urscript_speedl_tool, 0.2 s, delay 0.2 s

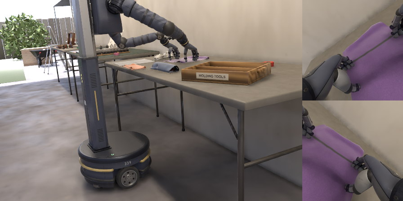R 275 270 2212, -1 100 5, 85 -2 53, 57, tips 15 11 124, 21 83 126, 4 83 125, -12 84 122, -28 85 109. L 168 270 2383, 4 100 -3, -85 2 -53, 57, tips 14 -11 125, 21 -83 125, 4 -83 125, -13 -83 122, -28 -86 109. Base. Camera 1086, -2 25 97, 100 8 0

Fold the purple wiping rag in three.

speedl(in_tool([0.000, 0.000, 0.000, 0.00, 0.00, 0.00]), a=5) # right
rq_move(130) # right
set_thumb([0.001, 0.052, -0.003]) # right
set_index([0.000, -0.025, 0.000]) # right
set_middle([0.000, -0.019, -0.001]) # right
set_ring([0.000, -0.023, 0.000]) # right
set_little([0.002, -0.022, 0.000]) # right
speedl(in_tool([0.000, -0.001, -0.002, 0.00, 0.00, 0.00]), a=5) # left
rq_move(133) # left
set_thumb([0.002, -0.060, 0.001]) # left
set_index([0.000, 0.026, 0.000]) # left
set_middle([0.000, 0.016, -0.001]) # left
set_ring([0.000, 0.023, 0.000]) # left
set_little([0.002, 0.025, 0.000]) # left
set_base([0.000, 0.000, 0.00])
